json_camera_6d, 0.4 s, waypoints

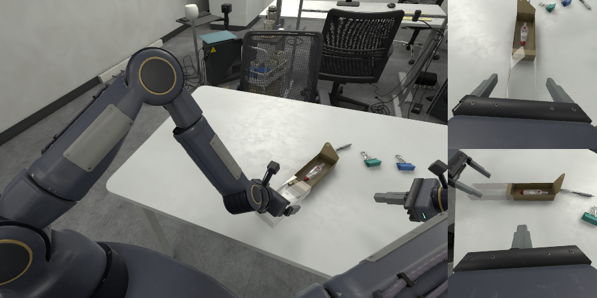R 433 135 649, -55 13 83, 66 -54 52, 0. L 173 145 714, 59 15 80, 66 49 -57, 105. Camera 659, -5 -73 -69
{"right": {"position": [0.433, 0.135, 0.649], "rotation": [-0.519, -0.829, -0.208, 0.659, -0.543, 0.521], "gripper": 0.000}, "left": {"position": [0.173, 0.145, 0.714], "rotation": [0.477, -0.859, -0.188, 0.655, 0.490, -0.575], "gripper": 0.105}}

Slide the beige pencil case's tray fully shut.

{"right": {"position": [0.433, 0.135, 0.650], "rotation": [-0.518, -0.829, -0.209, 0.658, -0.543, 0.521], "gripper": 0.000}, "left": {"position": [0.178, 0.165, 0.736], "rotation": [0.470, -0.862, -0.193, 0.662, 0.488, -0.569], "gripper": 0.105}}
